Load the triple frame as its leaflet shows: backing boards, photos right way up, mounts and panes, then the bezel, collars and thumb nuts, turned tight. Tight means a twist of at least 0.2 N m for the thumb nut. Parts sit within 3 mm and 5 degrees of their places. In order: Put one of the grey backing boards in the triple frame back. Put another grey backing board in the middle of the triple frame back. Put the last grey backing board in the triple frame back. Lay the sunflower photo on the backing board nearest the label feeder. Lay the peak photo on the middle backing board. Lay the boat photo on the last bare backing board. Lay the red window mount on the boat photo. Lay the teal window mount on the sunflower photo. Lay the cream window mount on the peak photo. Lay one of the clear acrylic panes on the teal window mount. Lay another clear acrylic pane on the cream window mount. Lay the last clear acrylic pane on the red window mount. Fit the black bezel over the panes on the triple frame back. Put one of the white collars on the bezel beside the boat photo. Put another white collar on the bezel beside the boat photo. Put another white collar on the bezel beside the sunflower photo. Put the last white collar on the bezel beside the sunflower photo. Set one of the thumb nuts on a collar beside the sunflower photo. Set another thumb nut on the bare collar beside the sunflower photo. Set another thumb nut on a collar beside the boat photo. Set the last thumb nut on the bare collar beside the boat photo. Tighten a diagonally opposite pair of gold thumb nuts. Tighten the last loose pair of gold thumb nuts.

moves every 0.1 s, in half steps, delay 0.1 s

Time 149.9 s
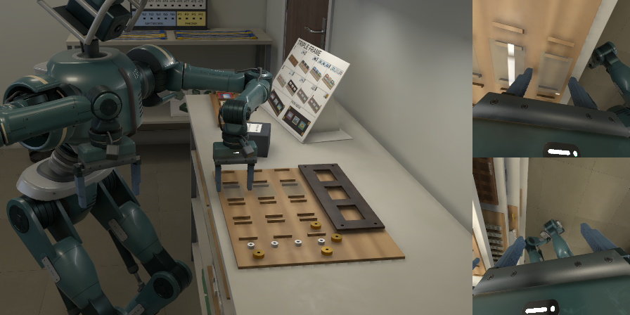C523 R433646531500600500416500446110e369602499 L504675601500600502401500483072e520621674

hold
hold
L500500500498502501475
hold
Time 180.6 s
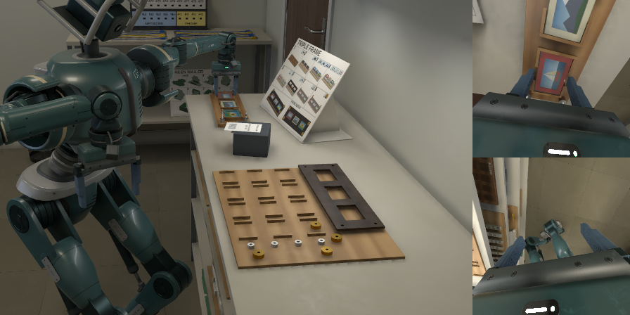C523 R433646531500600500416500446110e369602499 L495671811500600502401500485064e450615750

L515410460498500501488e477466499
L524424435e463478499
L532448415500500500500
L533472401
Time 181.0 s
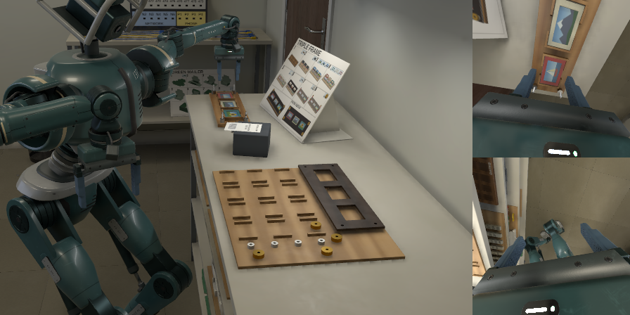C523 R432646531500600500416500446110e369602499 L498654803499600502401500486054e446608750

L532488394e457486496
L535496391e471484497
L535500391e486492499
L535502388e496502500
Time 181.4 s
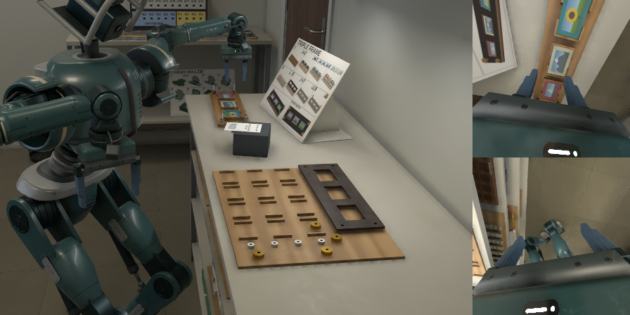C523 R433646531500600500416500446110e369602499 L505650782499600503401500486052e437605750

L534502386
L535502388
L535502391
L536504390
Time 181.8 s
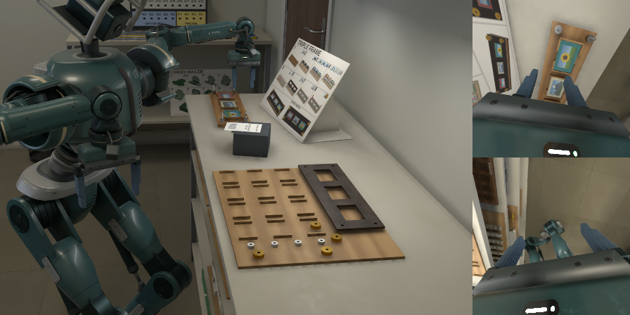C523 R433646531500600500416500446110e369601499 L512650759500600503401500486052e438605750

L537504387e542510502
L535502391498498501500
L534498393
L534498393
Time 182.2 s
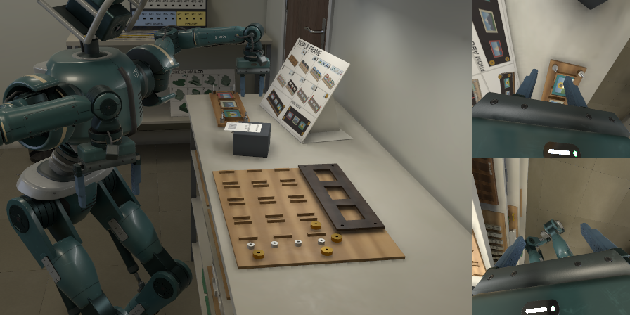C523 R433646531500600500416500446110e369601499 L519650735499600502401500485052e446606750

L536498390
L536498393
L535498395
L535500400
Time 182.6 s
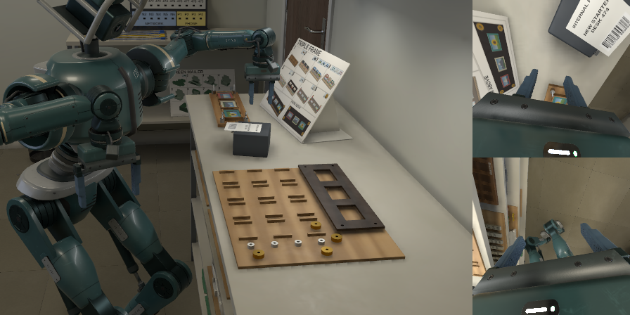C523 R433646531500600500416500446110e369601499 L526650713499600502401499485052e461607748

L538502401
L537502396
L538500393
L536498394
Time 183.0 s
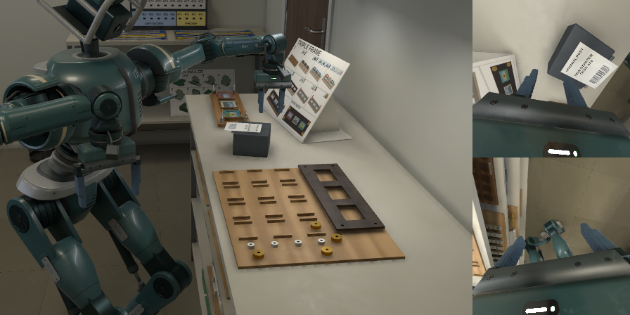C523 R433646531500600500416500446110e369601499 L533650691499600502401499485052e479610741

L536496394499498498500
L536498394e582516429
L536502393e577508423
L536504393
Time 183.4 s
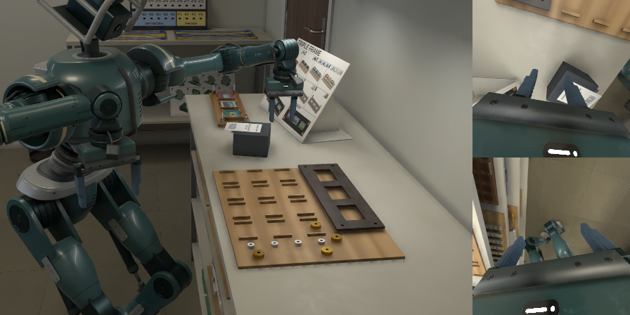C523 R433646531500600500416500446110e369601499 L541649669499600502401499484052e498616727

L537504392
L536504390
L534502389e550492403
Re500500500 L532500390e540474406
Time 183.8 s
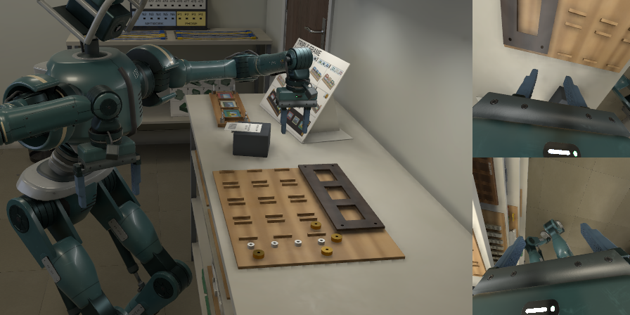C523 R433646531500600500416500446110e369601499 L548650646499600502401499484052e512617707

L535498391e533476401
L536498394e526484396
L540502397
L540514397
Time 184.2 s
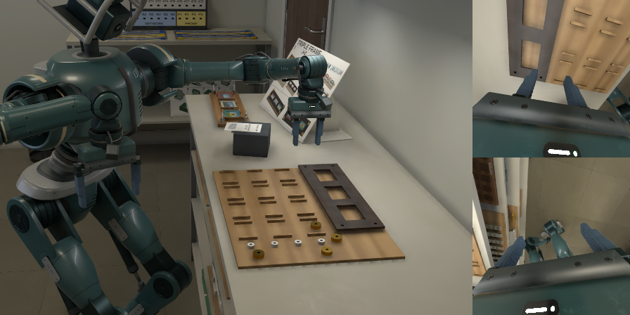C523 R433646531500600500416500446110e369601499 L555650623499600502401499484052e519613686

L538530398
L530560416
L523584440
L513584470
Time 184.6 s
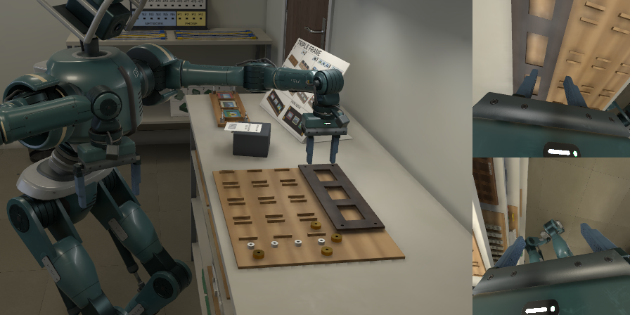C523 R432646531500600500416500446110e369601499 L562656602499600502401499484052e520613663

L505566488
L502538499
hold
hold
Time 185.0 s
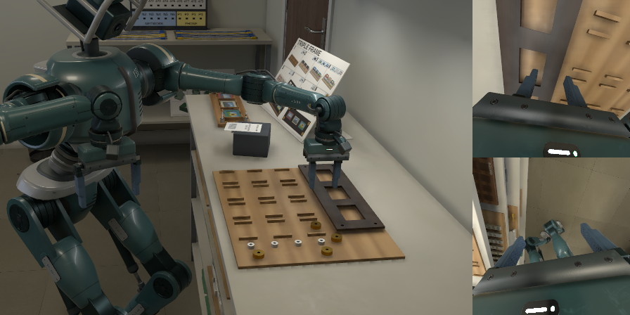C523 R433646531500600500416500446110e369601499 L563670598499600502401500484052e519619658

hold
L501520502500498500500
L499536503
L499534503
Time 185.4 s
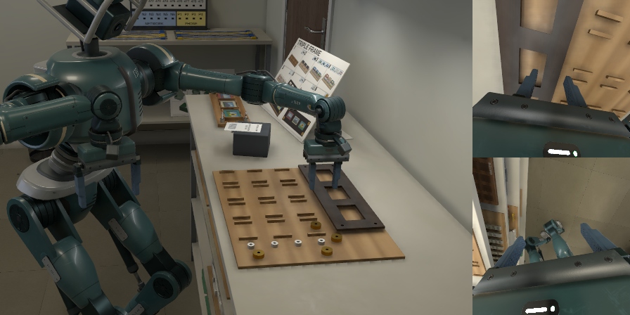C523 R433646531500600500416500446110e369601499 L563671598500600502401500484052e519619659

L499516503
hold
hold
hold
